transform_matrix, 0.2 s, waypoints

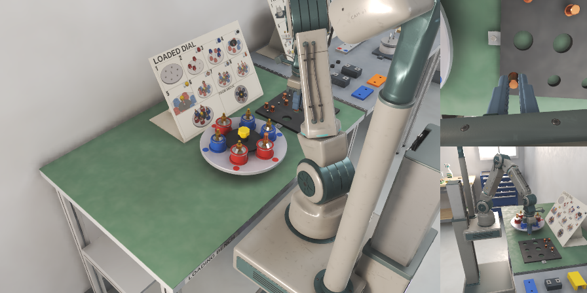R 347 -340 97, 0 0 -100, 13 -99 0, 12. Base. Camera -211 710 885, 50 -58 -64, -76 -65 0
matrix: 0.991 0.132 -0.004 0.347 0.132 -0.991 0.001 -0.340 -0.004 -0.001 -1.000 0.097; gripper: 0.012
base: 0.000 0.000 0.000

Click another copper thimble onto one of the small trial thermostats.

matrix: 0.991 0.133 -0.008 0.348 0.133 -0.991 0.005 -0.279 -0.007 -0.006 -1.000 0.131; gripper: 0.000
